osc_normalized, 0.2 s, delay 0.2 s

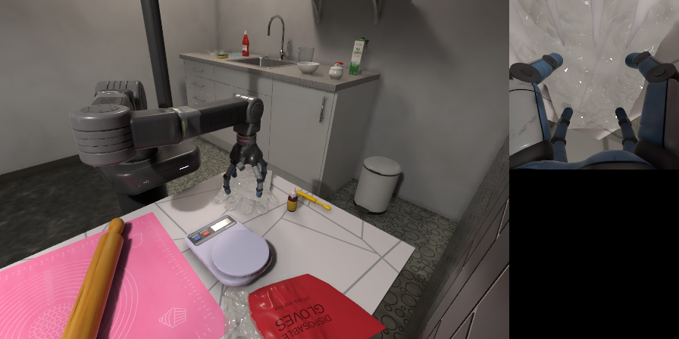R 309 230 14, 0 0 -100, -99 12 0, 122, tips 0 -69 147, 69 0 146, 0 69 146, -69 0 147. Camera 830 -249 482, -61 61 -51, 69 72 2

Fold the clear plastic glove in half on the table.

[0.009, 0.016, 0.000, 0.000, 0.001, -0.147, -0.62, 0.000, 0.000, 0.000, 0.000, 0.000, 0.000, 0.000, 0.000, 0.000, 0.000, 0.000, 0.000]
